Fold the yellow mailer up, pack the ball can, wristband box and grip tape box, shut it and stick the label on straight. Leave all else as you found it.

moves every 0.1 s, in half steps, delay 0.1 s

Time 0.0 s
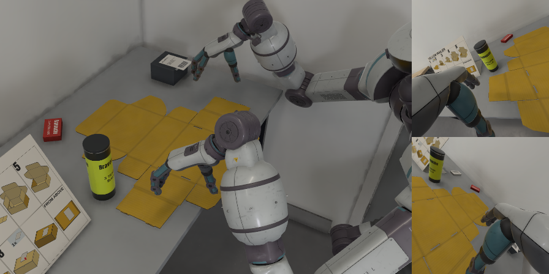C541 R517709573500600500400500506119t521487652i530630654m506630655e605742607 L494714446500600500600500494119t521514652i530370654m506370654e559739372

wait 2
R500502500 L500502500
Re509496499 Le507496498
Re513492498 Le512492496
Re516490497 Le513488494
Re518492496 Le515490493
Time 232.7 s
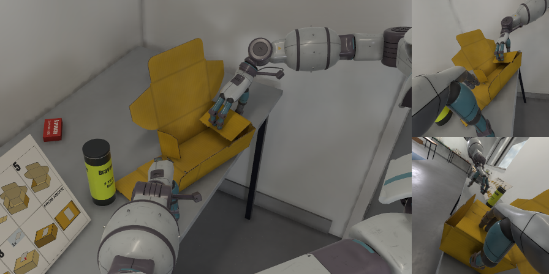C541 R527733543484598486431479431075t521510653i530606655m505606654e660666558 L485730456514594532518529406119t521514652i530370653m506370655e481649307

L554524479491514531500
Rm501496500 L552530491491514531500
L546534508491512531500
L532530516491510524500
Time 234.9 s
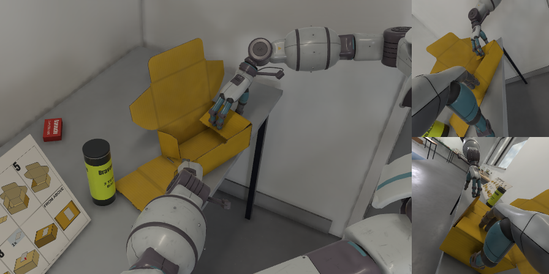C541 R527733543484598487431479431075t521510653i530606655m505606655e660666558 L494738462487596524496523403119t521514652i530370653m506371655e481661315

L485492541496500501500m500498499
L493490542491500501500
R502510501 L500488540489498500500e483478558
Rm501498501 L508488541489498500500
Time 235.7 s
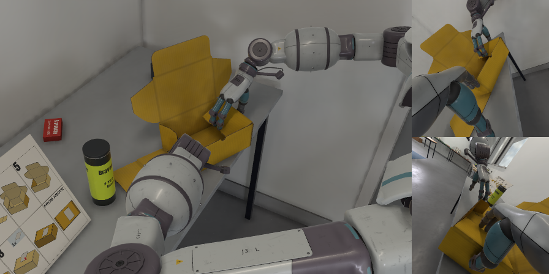C541 R527734544485598487430481431082t521503653i530606655m506604655e660666558 L494733478486598512498512401119t521514652i527377655m506370654e475655336

Rt501514501i500497500m500498499 L543500528494502500500i504489497
R496508492t503517501 L548506522i505484495
Rt503519501i500497500 L548510515i506480494
Rt504521501i500497500m500499500 L536510511i507476492
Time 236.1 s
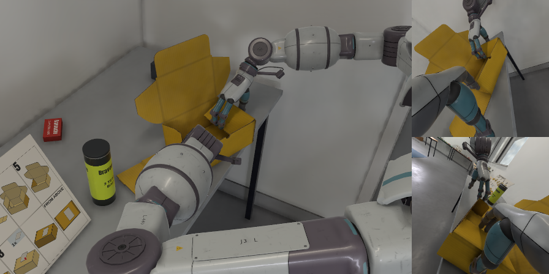C541 R528734545487599489430483431086t517497652i530604655m506602654e660666558 L501732481486599509500509400117t521514652i524384657m505368654e474655343

R490506486t506523501i500497500 Li508475492m500501500
Ri500497500m500498500 Li509473491m500502500
Rt507525501i500497500 Li510472490
Rt507526501i500496500 Li512470488
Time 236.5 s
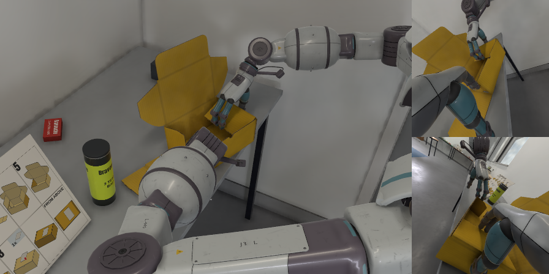C541 R528734545487599489430484431085t515496652i530602655m506601654e660666558 L503733481486599510500510400118t521513652i525382656m505369654e475657343

Rt507527501m500498500 Li513469487
Rt507529501i500496500 Li514469487
Rt505521500i500495499m499491498 Li509483491
R498504499t502518500i500492499m499492498 Li505494496
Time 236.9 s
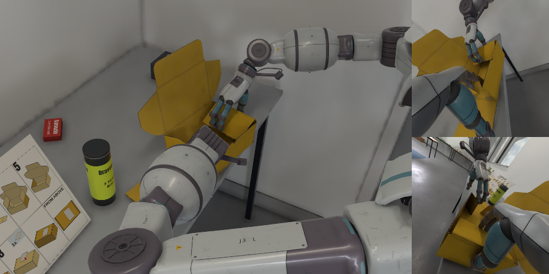C541 R527735543487598488430482430078t519506653i530603655m507607656e659666558 L504733483486599509498509400119t521513652i538353646m505369654e475657345

R499506497t501518500i500491499m499491498 Li500502501
R499508497t501519500i500493500 Li498505503
Rt501516500i500495500m500492498 Li496507503
Rt501511500i500499500m500494498 Li496508503
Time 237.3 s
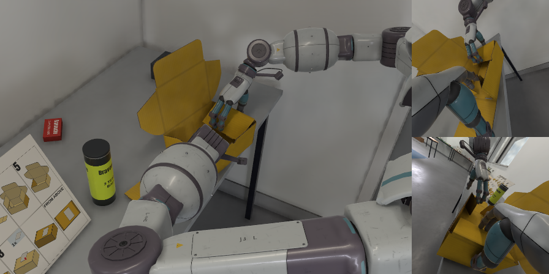C541 R528735543487598488430482431077t518507653i530602655m506607655e659667558 L505733483486599509498508400119t521514652i538356648m505369654e474656346

R496508499t500508500i500501500 Li498509504
Rt500506500i500502500m500495499 Li497508503
R496508499t501505500i500502500 Li497508503
R498508499m500496499 Li497507502
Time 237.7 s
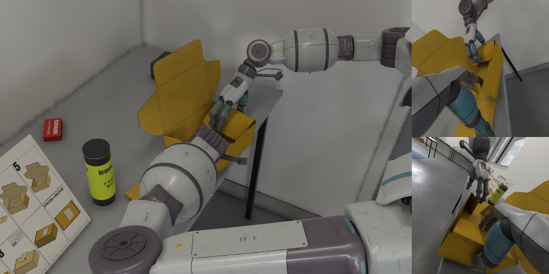C541 R527735543487598488430482431079t518506653i530604654m507607655e659667558 L505733483486599509498508400119t521513652i533366652m505369654e474656346

R498508499 Li498505501
R498508499t500508500i500498500m500494499 Li498504501
Rt500508501 Li499504501
R498508499t500509501 Li499505502
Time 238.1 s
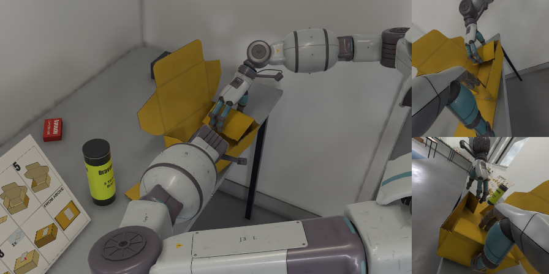C541 R527736543486598487430481431079t518506652i530604654m507607654e659667557 L505733483486599509498508400119t521513652i529373654m505369654e474656346

Rt500508501m499495500 Li500506502
R499508497t499509500i500497500m499493499 Li500506502
R499510497t499512500i500494500m499492499 Li500505501
R498510499t499515500i500493500m500491499
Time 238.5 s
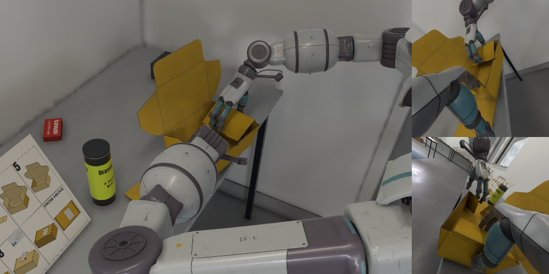C541 R527736543486598488430481431079t517506653i530604654m506606654e659667557 L505733483486599509498508400118t521513652i529380656m505369654e474656346

Rt499514500 Li501502500
Rt499512500i500497500m500494499 Li501502501
R500504500500498500500t500518500i500491500m500490499 Li501502501
R502492505497488501500t500532498i500482499m500485498
R505482508495484502500t501538496i500478498m500482497 Li501498499
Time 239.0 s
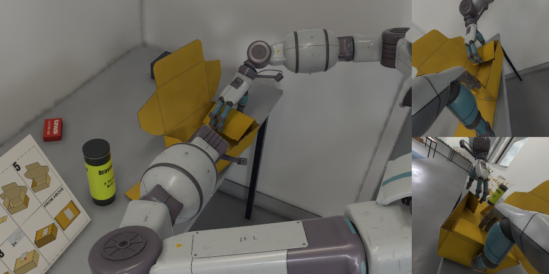C541 R527736543486598488430481431078t517506653i530603654m506606654e659667557 L505733482486599509498508400117t521513652i529383657m505369654e474656346

R509476512t501540495i500478497m500480496 Li500496499
R512482509t503539494m500478495 Li500495499
R512488509t503540494
R508496507t503540494m501477494
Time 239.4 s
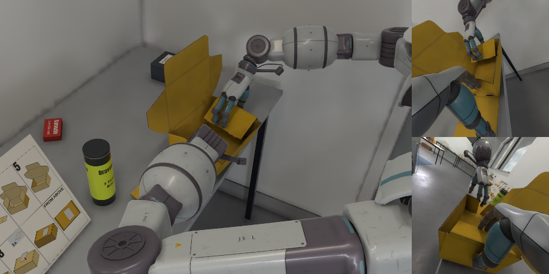C541 R529732545486598484436479426072t515509653i531597655m506607656e659667558 L504733483486599509498508400118t521513652i530381656m505369654e474656346

R504502506 Li500496499
R501506503 Li500494498
R500506500 Li500492498
Li500493498
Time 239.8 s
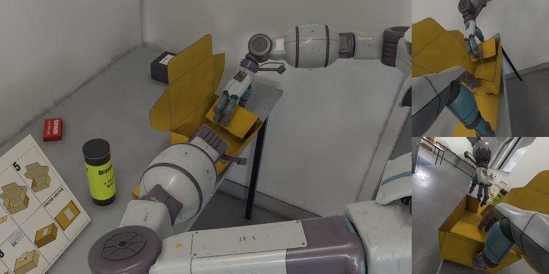C541 R530732546486598484436479426071t515510653i531597654m506607656e660666558 L504733483486599508498508400119t521513652i530377655m505369654e474656346

Li500495498
R500500500 Li501497499
hold
Li501495498
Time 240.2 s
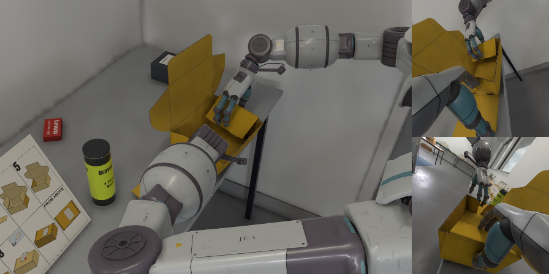C541 R530732546486598484436478427071t515510653i531597654m506607656e660666558 L504733483486599508498508400119t521513652i529373654m505369654e474656346

R502500501
R504498501
hold
Li500497499
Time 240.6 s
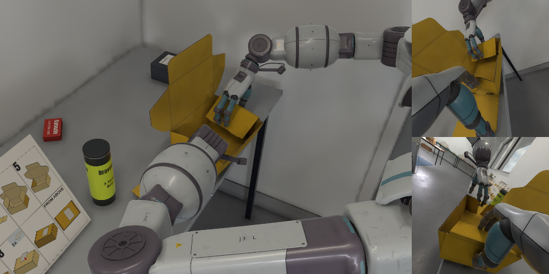C541 R530732546486598484436478427071t515510653i531597654m506607656e660666558 L504733483486599508498508400119t521513652i530372654m505369654e474656346

hold
hold
Li500497499
hold
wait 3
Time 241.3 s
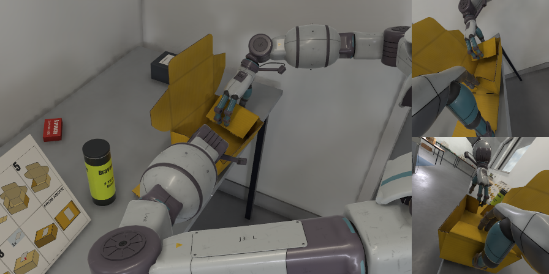C541 R531732546486598484436479427071t515510653i531597654m506607656e660666558 L504733483486599508498508400119t521513652i530370653m505369654e474656346

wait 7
Li501500500
hold
hold
Li500501500
hold
hold
Rt504539494i498482498 Li500499500
hold
